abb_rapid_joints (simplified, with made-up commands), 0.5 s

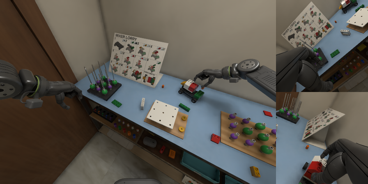R joints 76 64 -77 70 130 -56 -47, 592 -351 128, 5 34 -94, 75 61 26, 26, tips 13 13 105, 13 66 106, 5 37 62, -8 33 56, -18 33 50. L joints 114 87 -99 138 88 -65 24, 392 249 203, 0 0 -100, -87 50 0, 28, tips 12 -11 104, 12 -68 105, 5 -36 62, -8 -33 55, -18 -32 50. Torso joints 634. Base. Head 0 46. Camera 134 0 526, 70 0 -72, 0 -100 0
T_ROB_R: MoveAbsJ [75.6,64.3,-77.0,69.8,130.1,-55.8,-47.1], v10, fine, tool0;
T_ROB_R: g_MoveTo 25.8;
T_ROB_R: Set_thumb [12.7,12.9,104.6];
T_ROB_R: Set_index [12.7,66.1,105.6];
T_ROB_R: Set_middle [5.4,36.6,62.0];
T_ROB_R: Set_ring [-8.3,33.5,55.8];
T_ROB_R: Set_little [-18.1,32.9,50.1];
T_ROB_L: MoveAbsJ [114.1,87.2,-99.0,137.9,87.7,-64.8,23.9], v10, fine, tool0;
T_ROB_L: g_MoveTo 28.3;
T_ROB_L: Set_thumb [12.5,-11.2,104.1];
T_ROB_L: Set_index [12.3,-67.9,104.9];
T_ROB_L: Set_middle [5.3,-36.3,62.4];
T_ROB_L: Set_ring [-8.5,-33.3,55.2];
T_ROB_L: Set_little [-18.1,-32.4,49.9];
Set_torso [634.4];
Set_base [0.0,0.0,0.0];
Set_head [-0.1,45.8];

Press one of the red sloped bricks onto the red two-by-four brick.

T_ROB_R: MoveAbsJ [67.3,64.0,-72.8,65.7,139.2,-56.4,-56.8], v80, fine, tool0;
T_ROB_R: Set_index [12.2,65.4,105.6];
T_ROB_R: Set_middle [4.9,36.6,61.9];
T_ROB_R: Set_ring [-8.4,33.4,55.2];
T_ROB_R: Set_little [-17.9,32.9,49.6];
T_ROB_L: MoveAbsJ [114.0,87.2,-99.0,138.0,87.6,-64.7,23.9], v10, fine, tool0;
T_ROB_L: g_MoveTo 28.2;
T_ROB_L: Set_thumb [12.4,-11.4,104.1];
T_ROB_L: Set_index [12.7,-68.1,105.1];
T_ROB_L: Set_middle [5.4,-36.1,62.2];
T_ROB_L: Set_ring [-8.5,-33.3,54.6];
T_ROB_L: Set_little [-17.7,-32.5,49.3];
Set_base [-0.1,0.1,0.0];
